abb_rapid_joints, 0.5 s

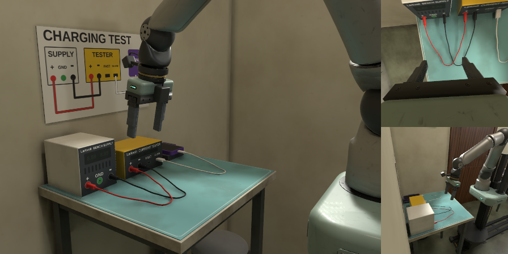R joints -60 30 -53 108 31 44 -8, 534 150 180, 21 1 -98, 0 -100 0, 80. Torso joints 505. Base. Camera 3 710 341, 57 -80 -20, -82 -58 0
MoveAbsJ [-59.9,29.9,-53.2,108.4,31.0,44.3,-8.0], vmax, fine, tool0;
g_MoveTo 79.8;
Set_torso [504.9];
Set_base [0.0,0.0,0.0];

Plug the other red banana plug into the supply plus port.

Stop;
